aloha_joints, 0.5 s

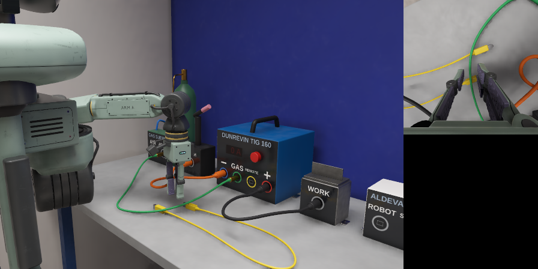R joints -75 102 74 130 -109 -94 -39, 568 43 69, 0 0 -100, 32 95 0, 28. Torso joints 597. Base. Camera -45 -698 450, 67 71 -22, 72 -69 0
[-1.308, 1.775, 1.296, 2.278, -1.910, -1.641, -0.686, 0.23, 0.597, 0.000, 0.000, 0.000]

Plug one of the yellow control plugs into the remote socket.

[-1.294, 1.724, 1.399, 2.314, -1.798, -1.594, -0.704, 0.15, 0.597, 0.000, 0.000, 0.000]
